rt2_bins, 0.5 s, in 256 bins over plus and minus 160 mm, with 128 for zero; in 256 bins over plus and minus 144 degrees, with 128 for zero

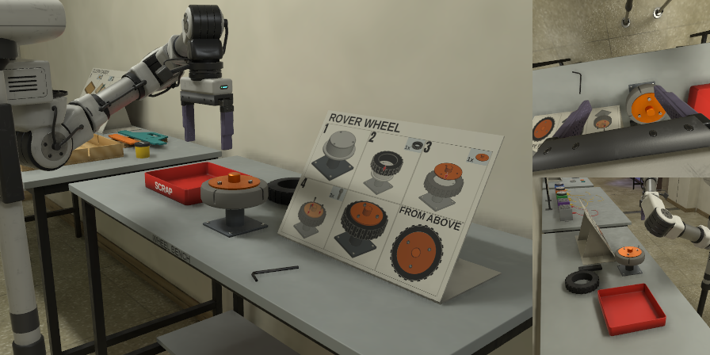R 459 -296 231, 0 0 -100, 0 100 0, 110. Base. Camera -200 -1178 438, 66 71 -25, 73 -68 0

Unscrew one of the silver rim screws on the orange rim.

0 149 132 120 128 128 119 93 128 128 128
